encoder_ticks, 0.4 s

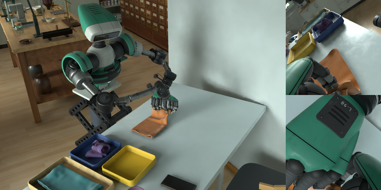R joints 72 15 -74 84 75 -67 -23, 474 96 76, -1 -12 -99, 9 99 -12, 4, tips 16 41 122, 21 60 126, 4 59 126, -13 52 122, -27 54 109. L joints 45 57 -52 115 98 -63 -55, 384 99 74, -1 -14 -99, 8 99 -14, 0, tips 17 -43 122, 20 -58 125, 4 -59 126, -13 -53 122, -28 -54 110. Torso joints 230. Base. Camera 1377 -1274 1075, -55 69 -47, 80 60 -6
2864,2216,1205,2998,2898,1287,1787,4,16,41,122,21,60,126,4,59,126,-13,52,122,-27,54,109,2556,2699,1455,3357,3158,1336,1422,0,17,-43,122,20,-58,125,4,-59,126,-13,-53,122,-28,-54,110,230,0,0,2048

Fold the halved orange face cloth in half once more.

2853,2288,1241,3072,2930,1284,1776,0,19,63,112,20,43,120,4,50,122,-13,52,122,-27,54,109,2616,2650,1431,3386,3088,1290,1539,0,19,-63,112,20,-44,119,5,-50,121,-13,-53,122,-28,-54,109,230,0,0,2048
